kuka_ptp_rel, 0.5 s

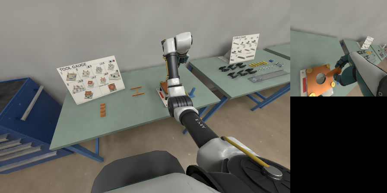R joints 56 8 76 -15 -100 27, 619 -360 1131, 0 0 -100, 77 -64 0, 16, tips 15 32 124, 24 63 125, 6 64 125, -10 43 56, -22 42 50. Torso joints 402. Base. Head -12 48. Camera 75 -20 1502, 64 -14 -75, -21 -98 0

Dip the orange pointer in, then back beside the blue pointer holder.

PTP_REL {A1 0.26, A2 11.88, A3 0.07, A4 8.85, A5 -0.70, A6 -0.11}
GRIP(1.7)
